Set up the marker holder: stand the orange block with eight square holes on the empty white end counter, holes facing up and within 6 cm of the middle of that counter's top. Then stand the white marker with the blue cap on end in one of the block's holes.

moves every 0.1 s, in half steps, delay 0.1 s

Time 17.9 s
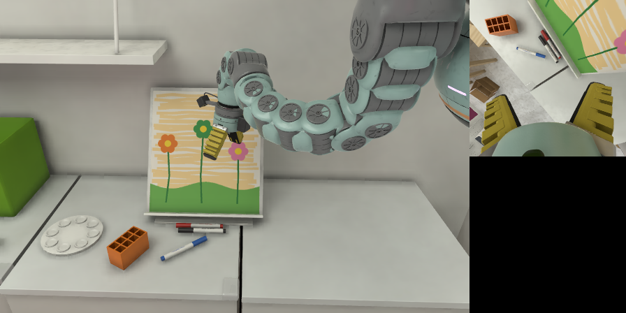C529 R495610452485599496548511587087e513564416

hold
R493500500501496502500
R479500502505490504500
R463500503509480506500
R449500502511472509500
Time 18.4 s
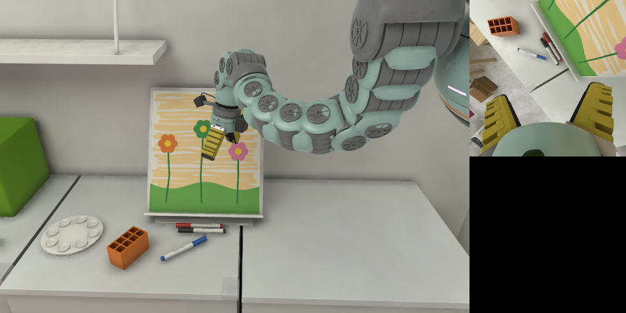C529 R491611452483599498541509591087e512564416

R442500502512468511500
R439498502514468510500
R440496499514466510500
R440492499513466513500e482520505
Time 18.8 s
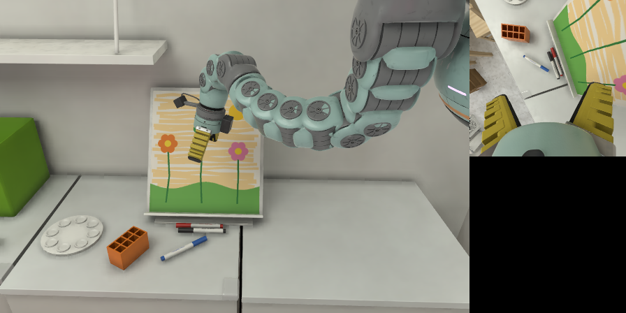C529 R478610452477597502519502598087e511564417

R443490497512464511500
R443482497515464512500
R446482490511464509500
R449480488509464511500
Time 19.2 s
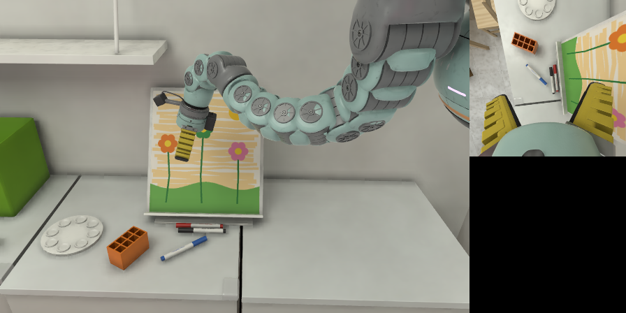C529 R467608451469595503494495600087e508565419

R452476489511464509500
R455472486510464508500
R457470483510462508500
R460466486510464508500e489480512
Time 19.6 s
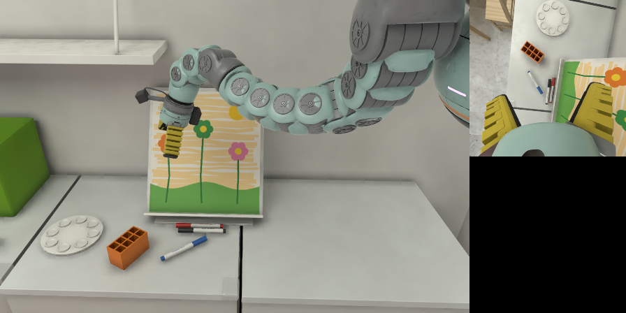C529 R457602449463593502469486594087e507561422

R462468482507464507500e489482509
R464464481509464506500e491474511
R464464478509464506500e494468513
R466464477509464506500
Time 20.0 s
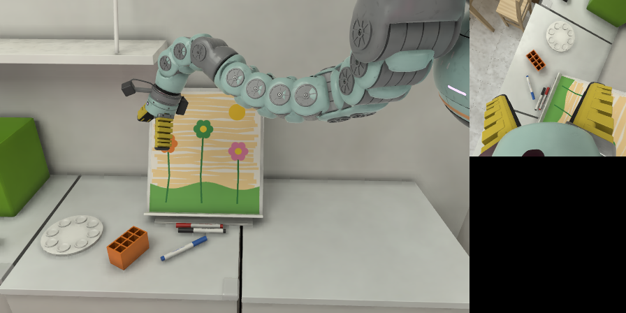C529 R450595444459591497447479582087e505556425

R470460479509464506500
R470460477509464506500
R470460477509464506500
R472462475509464506500
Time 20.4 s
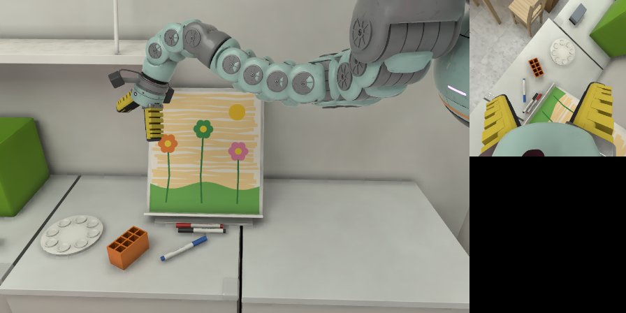C529 R443587440457590493429471564087e503548427

R476466478506468506500
R483472482506476506500
R491482489504486502500
hold
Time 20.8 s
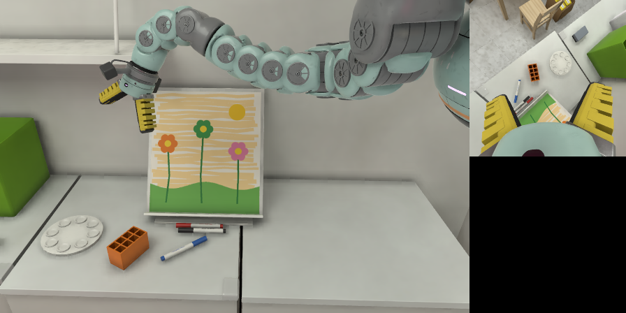C529 R440581436456589489420466549087e501543428

R498500501500498500500
R500502500
hold
hold
R500502500
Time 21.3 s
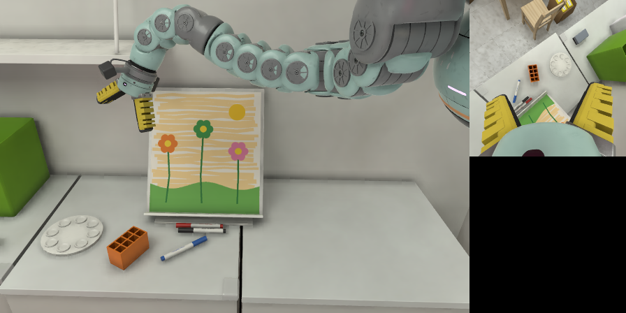C529 R439581436456589488419466548087e500543428

R500508500e503504501
R500516500e503514501
R501526502e501524502
R500534500e500534500
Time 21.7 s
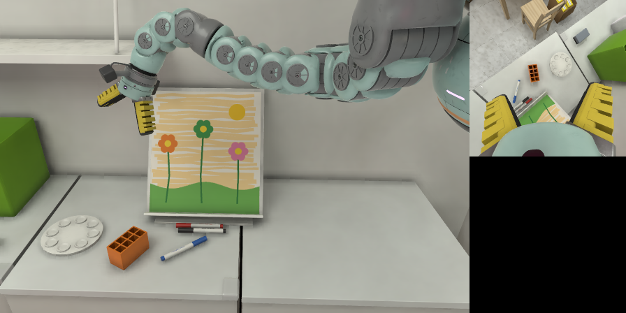C529 R439584436456589489419466548087e501546429

R500542500e502540499
R500550500e502548499
R500554500e502552499
R500552500e502552499
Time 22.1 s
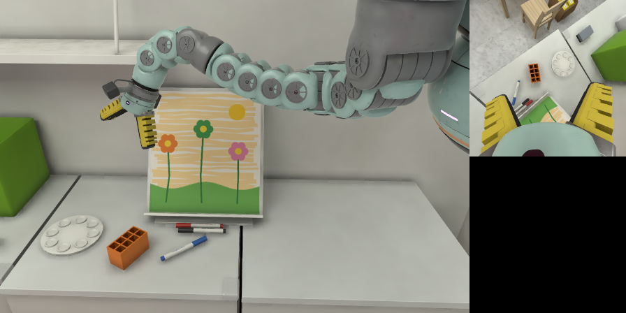C529 R439594436456589488419466548087e501555429

R500548500e502550499
R498548501e500548500
R499548498e500548500
R500546500e502548499
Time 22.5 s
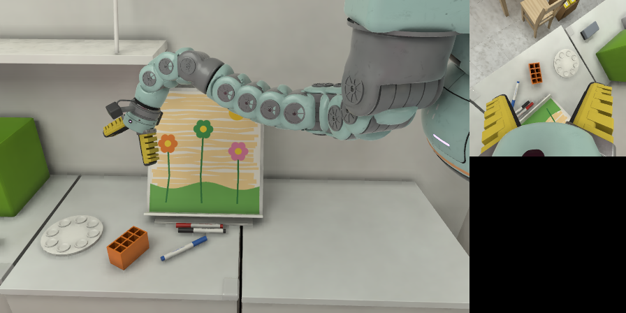C529 R439605436456589488419466548087e501565429

R500548500e502550499
R501550502e502550499
R500546500e500546500
R500544500e500546500
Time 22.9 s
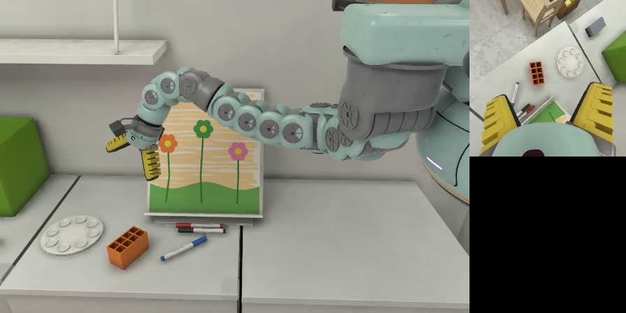C529 R439614436456589489419466548087e501575429

R500548500e502548499
R500550500e502548499
R500548500e500548500
R500546500e502548499
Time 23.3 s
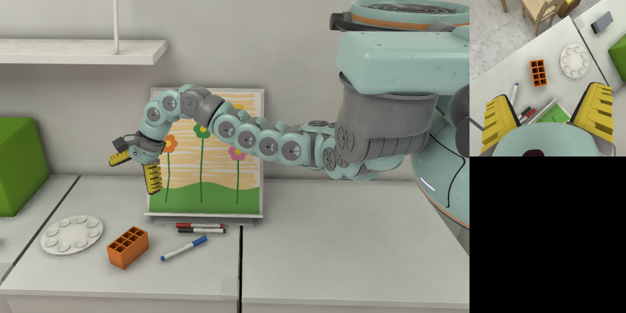C529 R439624436456589488419466548087e501585429

R500548500e500548500
R500546500e500548500
R500548500e500548500
R500548500e500548500
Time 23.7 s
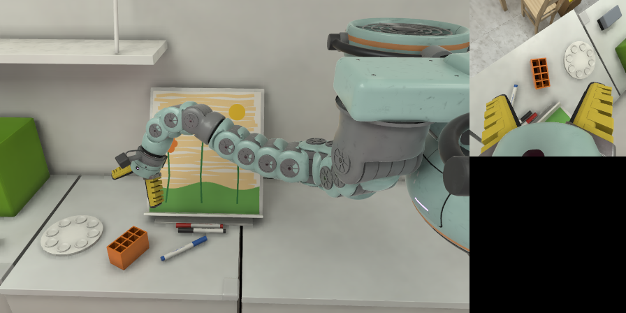C529 R439634436456589489419466548087e501595429

R500548500e500548500
R500548500e500548500
R500546500e500546500
R500546500e500546500
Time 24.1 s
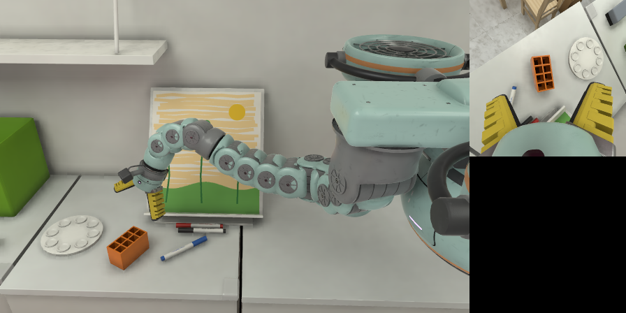C529 R439644436456589488419466548087e501605429

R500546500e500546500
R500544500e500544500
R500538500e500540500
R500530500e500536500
